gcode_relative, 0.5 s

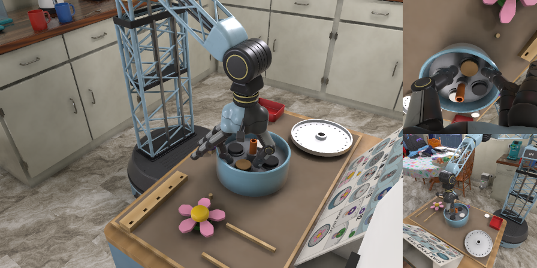R 764 -401 98, 0 0 -100, -87 -49 0, 51, tips 0 -38 176, 30 125 157, 0 36 178, -30 123 158. Camera 1179 -950 666, -59 57 -58, 71 70 -4

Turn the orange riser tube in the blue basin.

G91 G1 X-0.1 Y-0.5 Z0.9 A0.3 B-0.1 C-5.3 S48.2
M100 (middle) 0.0 -1.8 -1.0
